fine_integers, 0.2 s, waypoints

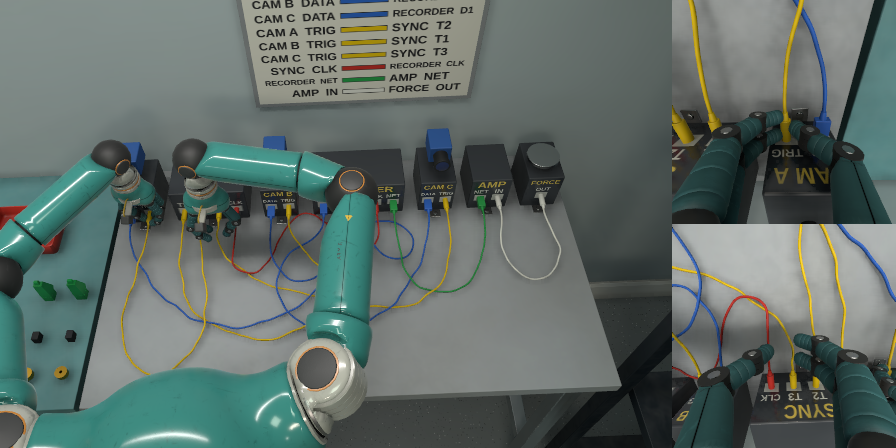R 534 -76 871, 0 0 -100, 18 98 0, 21, tips 0 -20 145, 12 19 147, -12 18 146. L 643 77 829, 12 -3 -99, 25 97 0, 4, tips 0 13 145, 12 -8 146, -12 -8 147. Base. Camera -238 -202 1913, 57 -10 -81, -21 -98 -3
53436,-7635,87139,2855,31255,46,2100,0,-1962,14542,1151,1859,14691,-1152,1838,14634,64267,7652,82869,3815,29918,-204,446,0,1341,14479,1152,-820,14604,-1151,-811,14680,0,0,0

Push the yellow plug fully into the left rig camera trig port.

53564,-7671,87047,2859,31273,54,2101,0,-2044,14568,1151,1814,14642,-1151,1928,14628,64134,7509,82971,3779,29793,-272,0,0,-59,13779,1151,180,14104,-1152,189,14080,43,-7,-4
